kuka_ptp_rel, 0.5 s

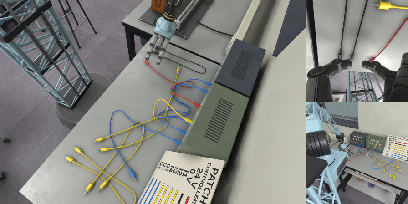R joints -40 72 -24 98 39 32 79, 603 181 60, -17 -17 -97, 9 -98 15, 25, tips 0 -26 158, 30 124 157, 0 23 160, -30 123 159. Torso joints 854. Camera 811 -469 712, -15 44 -89, 93 37 3

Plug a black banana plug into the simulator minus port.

PTP_REL {A1 1.27, A2 1.79, A3 0.72, A4 -1.11, A5 4.27, A6 0.08, A7 5.67}
GRIP(25.5)
